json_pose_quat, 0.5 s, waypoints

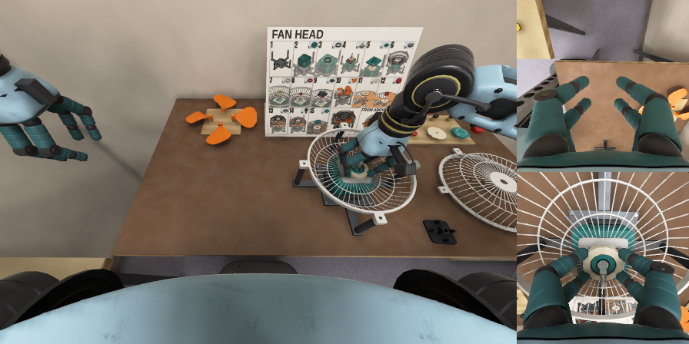R 364 -246 93, 3 0 -100, -3 100 0, 38, tips 20 -26 130, 19 28 130, -19 28 130, -19 -27 130. L 344 348 196, 0 0 -100, 100 0 0, 36, tips 18 26 131, 19 -26 131, -19 -26 131, -19 26 131. Base. Head 0 57. Camera 122 0 445, 54 0 -84, 0 -100 0
{"right": {"position": [0.364, -0.246, 0.093], "rotation": [0.015, -0.015, 1.000, 0.001], "gripper": 0.038, "thumb": [0.020, -0.026, 0.130], "index": [0.019, 0.028, 0.130], "middle": [-0.019, 0.028, 0.130], "ring": [-0.019, -0.027, 0.130]}, "left": {"position": [0.344, 0.348, 0.196], "rotation": [0.002, -0.706, -0.709, -0.001], "gripper": 0.036, "thumb": [0.018, 0.026, 0.131], "index": [0.019, -0.026, 0.131], "middle": [-0.019, -0.026, 0.131], "ring": [-0.019, 0.026, 0.131]}, "base": [0.000, 0.000, 0.000], "head": [0.001, 1.000]}

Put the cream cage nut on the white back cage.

{"right": {"position": [0.364, -0.245, 0.093], "rotation": [0.010, -0.106, 0.994, -0.003], "gripper": 0.051, "thumb": [0.019, -0.034, 0.130], "index": [0.019, 0.036, 0.130], "middle": [-0.019, 0.036, 0.130], "ring": [-0.019, -0.035, 0.130]}}
